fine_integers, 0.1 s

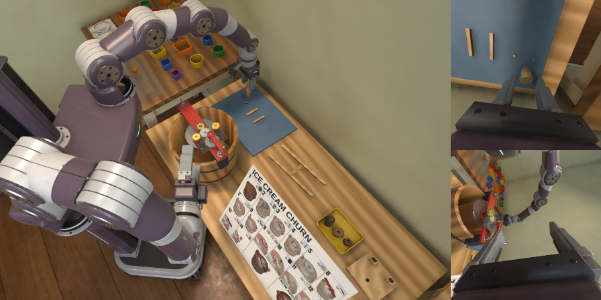R 330 -35 391, -6 100 0, 0 0 100, 94. L 445 521 83, 0 0 -100, -62 79 0, 43. Base. Camera 504 -405 1078, -11 50 -86, 99 9 -8
33029,-3532,39148,688,-21887,-21923,9400,44507,52094,8277,10257,-29682,-6,4281,0,0,0

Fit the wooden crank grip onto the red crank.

33056,-3509,39143,688,-21878,-21931,9400,44491,52047,6141,10280,-29683,3,4281,-1,-4,1
